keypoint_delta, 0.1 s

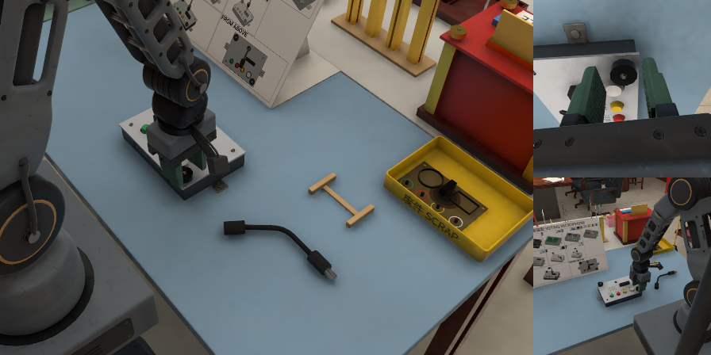R -101 722 652, 0 100 0, -68 0 -74, 40. Base. Camera 787, 3 75 66, 100 -4 0

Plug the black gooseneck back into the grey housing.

R517482490497500495504501505 B500500500
